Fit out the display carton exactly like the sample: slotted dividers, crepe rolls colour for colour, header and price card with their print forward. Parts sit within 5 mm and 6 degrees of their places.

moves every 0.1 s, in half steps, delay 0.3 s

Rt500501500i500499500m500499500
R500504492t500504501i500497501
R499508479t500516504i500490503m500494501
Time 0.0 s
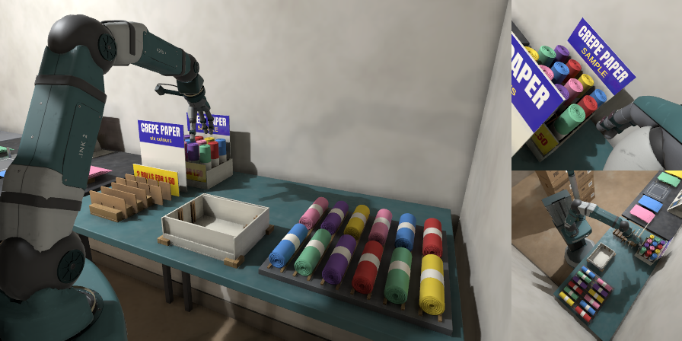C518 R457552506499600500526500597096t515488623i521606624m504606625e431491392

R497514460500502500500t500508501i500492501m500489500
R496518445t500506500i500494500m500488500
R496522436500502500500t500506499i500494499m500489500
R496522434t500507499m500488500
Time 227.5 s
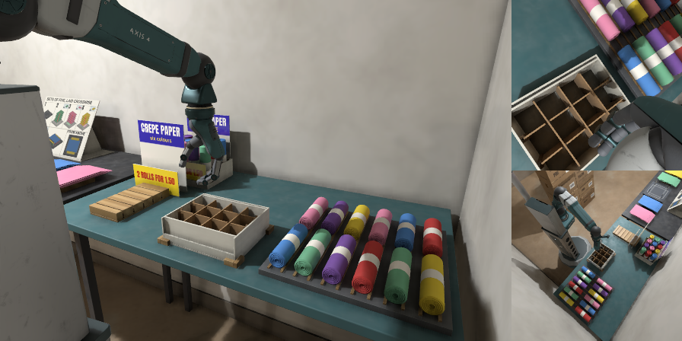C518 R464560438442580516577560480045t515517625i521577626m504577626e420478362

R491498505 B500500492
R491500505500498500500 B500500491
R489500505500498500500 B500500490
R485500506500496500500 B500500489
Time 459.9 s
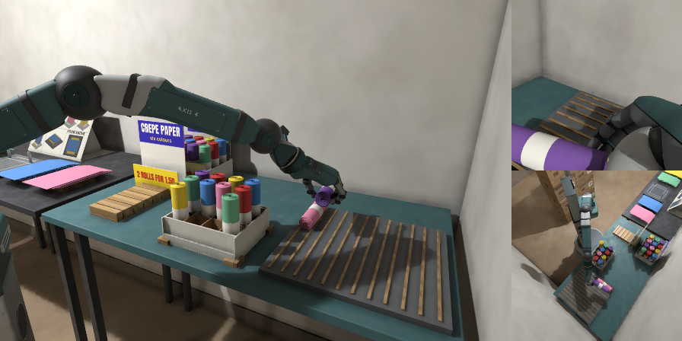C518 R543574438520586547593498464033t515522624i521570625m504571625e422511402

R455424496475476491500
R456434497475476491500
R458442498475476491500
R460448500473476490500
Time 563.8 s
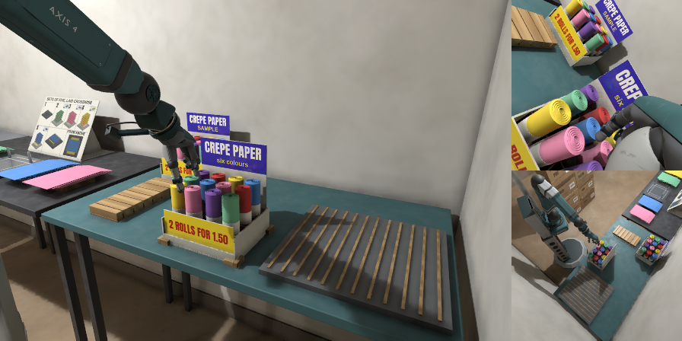C518 R464560424522597500520496598048t515504625i516590626m506543574e416464327

R497506524495480487500t500504500i500494500m500500498
R496510519497486492500t500502500m499500500
R498512514500492494500t500504500i500496500m500500501
R498516509500496497500t500503500i500497500m500500501
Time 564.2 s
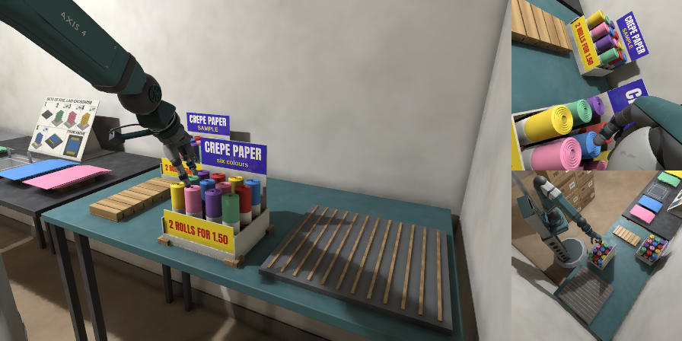C518 R463560430533594500502499600037t515511625i516583626m506543574e417465331

R497518506t500499500i500499500
R499510504t500505499i500492499m500500499
Rt500502500i500499500m500501500
Rt500506499i500494499m500500499
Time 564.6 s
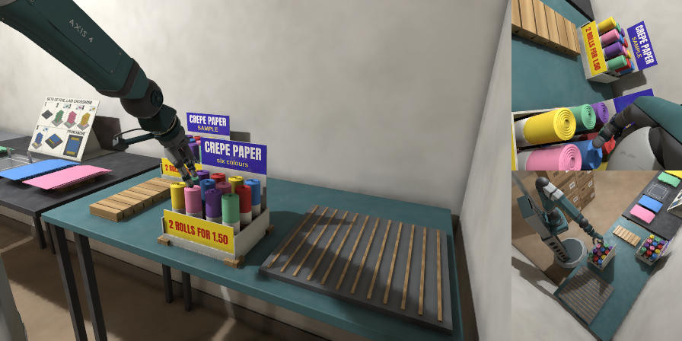C518 R463563433538593501495501600033t515514625i516579626m506543574e418466335

Rt500499500i500503500m500500501
Rt500499500
hold
R500502500t500496500i500505500
R499504501
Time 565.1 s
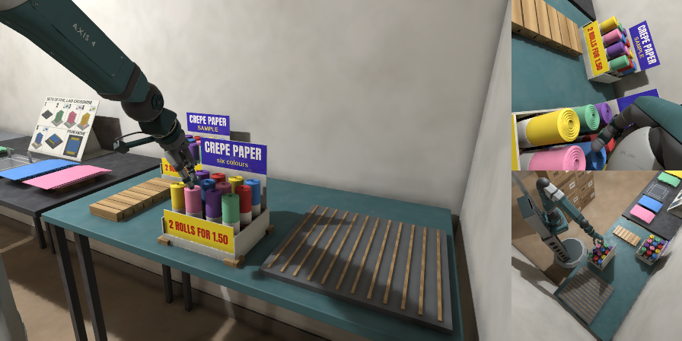C518 R463564433538593501495501600026t515518624i516574625m506544574e419466336

R499506501
R497506500
R499506499
R499506501501502501500
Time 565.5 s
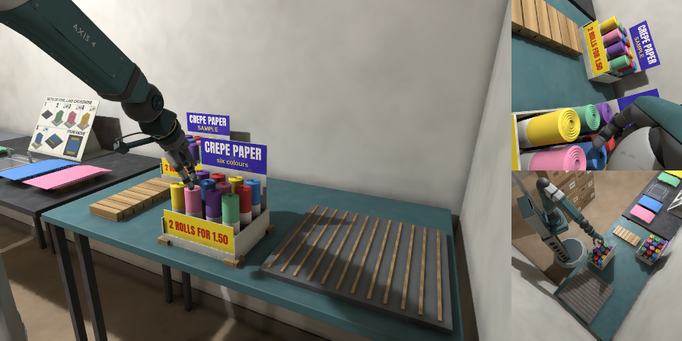C518 R463564433538593501495501600033t515514624i516580625m506544575e419466336

hold
R500502500500500500500
hold
R500500500
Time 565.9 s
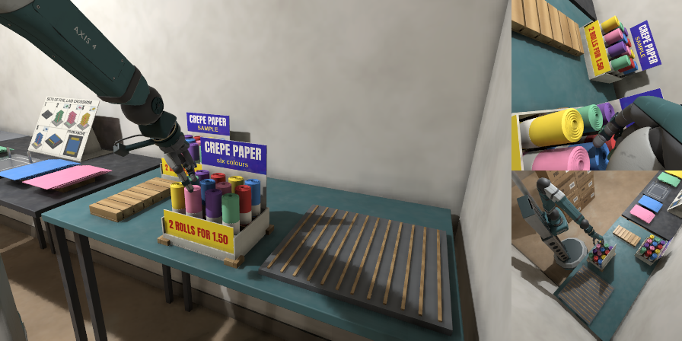C518 R463566434537593502495500600034t515513624i516581625m506544575e419467337

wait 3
R500504500
R499508499
R499510499
R500508500501500499500
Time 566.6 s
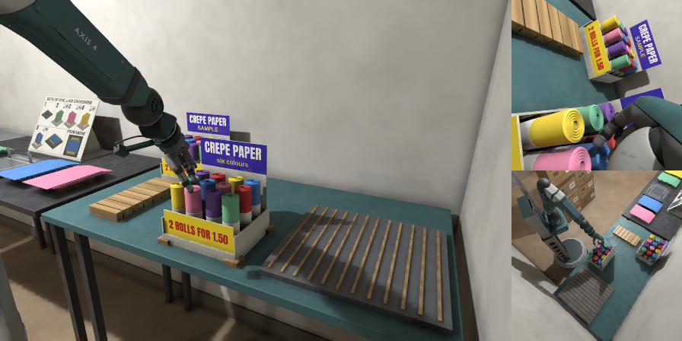C518 R463566434537593502495500600034t515513624i516581625m506544575e419467337

R500510500
R500510500
R500510500503500500500
R500508500
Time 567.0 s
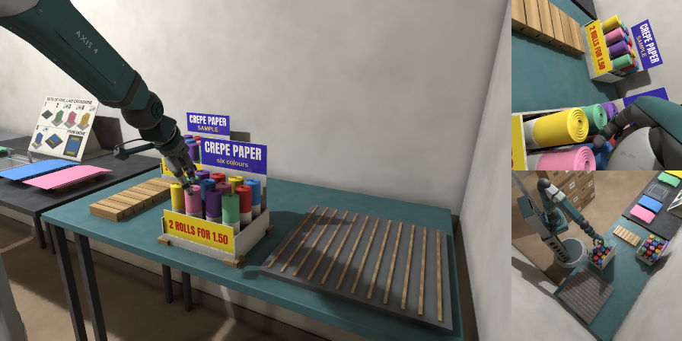C518 R463568434537593502495500600034t515513624i516581625m506544575e419467338

R500506500
R500502500500500500500
hold
hold
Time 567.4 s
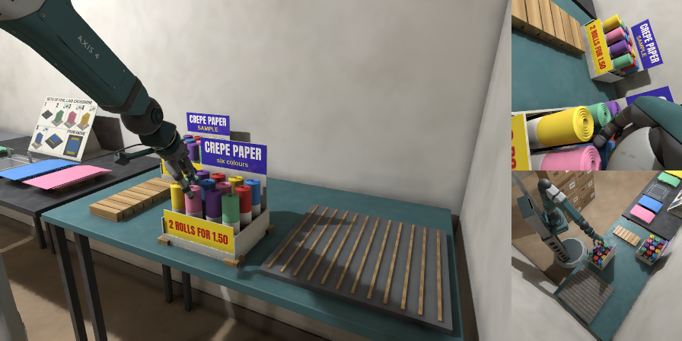C518 R463570434538593503495498600034t515513624i516581625m506544575e420467338

hold
Rt500507500i500494500
Rt500513500i500488500
Rt500513500
Rt500511500i500489500
Rt500499500i500499500m500500499
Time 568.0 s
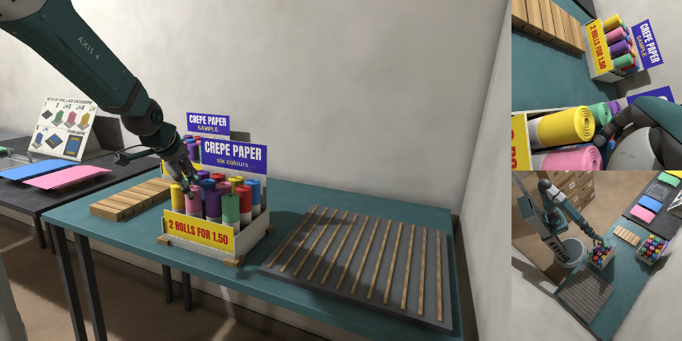C518 R463570434538593503495498600033t515514624i516580625m506544575e420467339

Rt500501499i500496499m500500497
hold
Rt501508499i501492499m500500497
Rm500500497
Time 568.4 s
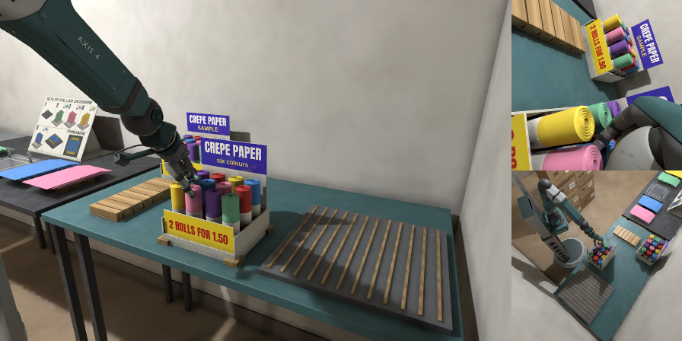C518 R463570434538593503495498600022t515521625i515572626m506544574e420467339

Rm500500497
Ri500493499m500500497
Rm500500497
hold
hold
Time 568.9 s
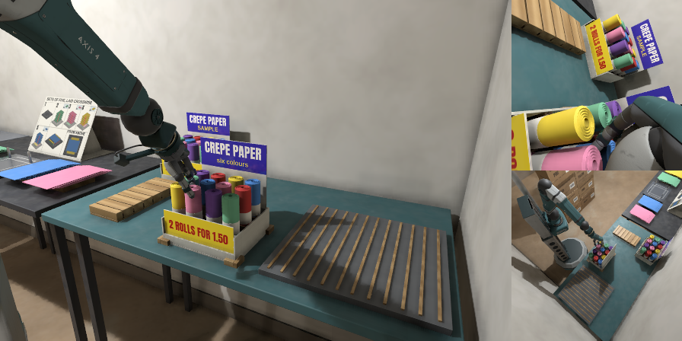C518 R463570434538593503495498600021t515522625i516571626m506544570e420467339

R500498500
R500496500
hold
R501496499
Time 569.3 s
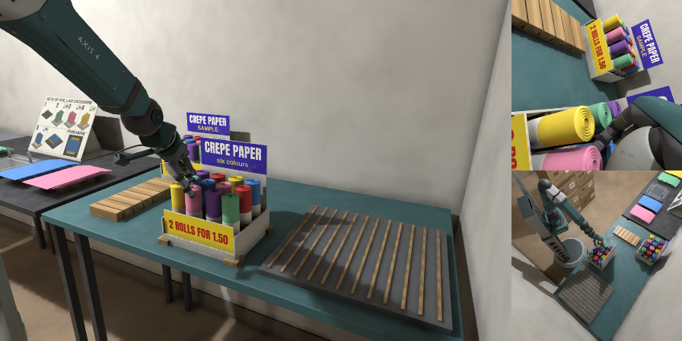C518 R463570434538593503495498600021t515522625i515571626m506544567e420467339

R503498500
R504498498
R506500500500502500500
hold
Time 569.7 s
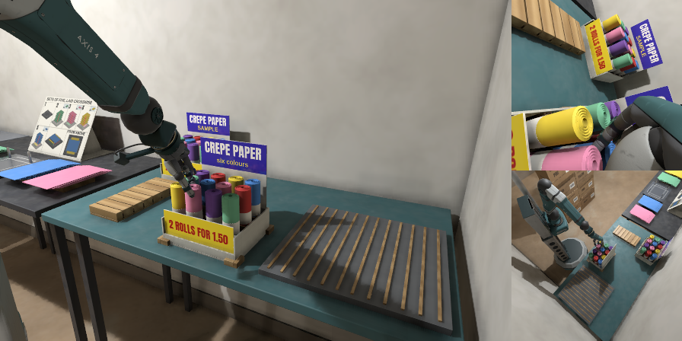C518 R463569433538593503495499600021t515522625i515571626m506544567e419467338

R503502500
hold
R501502499
R500502500
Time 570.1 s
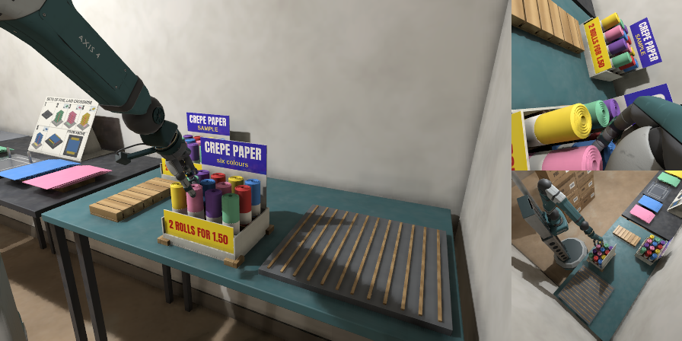C518 R464569433538593503496498600021t515522625i515571626m506544567e420467338

R500502500t499507499
hold
hold
hold
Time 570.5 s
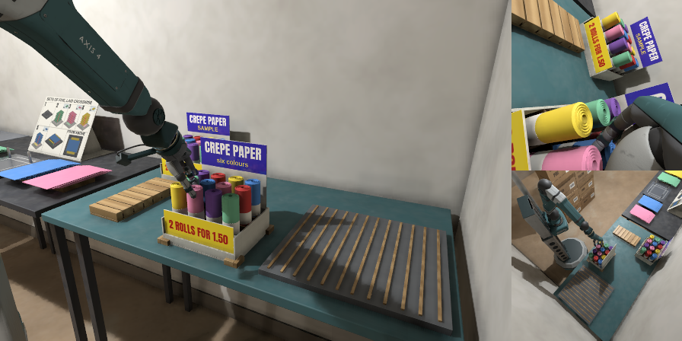C518 R464570433538593503496498600021t515522625i515571626m506544567e420467339

Rt500505499i501495499
Rt500502500i500498500
Rt500499500i500501500
Rt500497500i500503500
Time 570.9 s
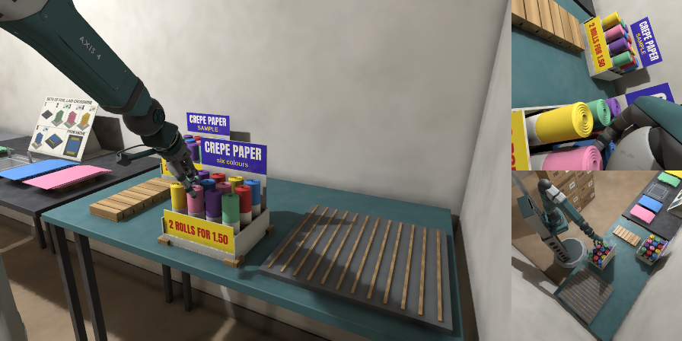C518 R464570433538593503496498600021t514521625i515571626m506544567e420467339

Rt500495500i500505500
Rt501492500i500508500m500500503
Rt501495500i500505500m500500505
Rm500500506
hold
Rt500501500m500500503
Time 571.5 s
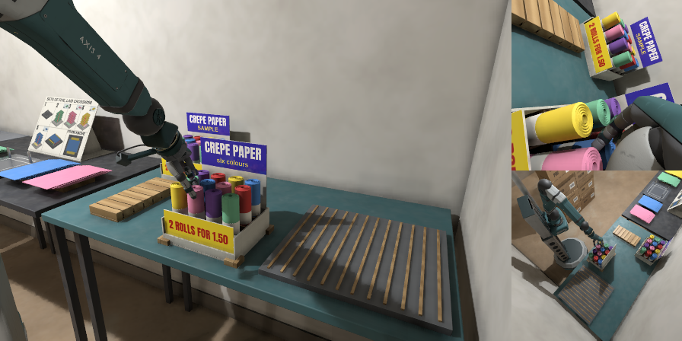C518 R464570433538593503496498600029t514516625i515577626m506544567e420467339

hold
hold
hold
R500490500
R499478499t500499500
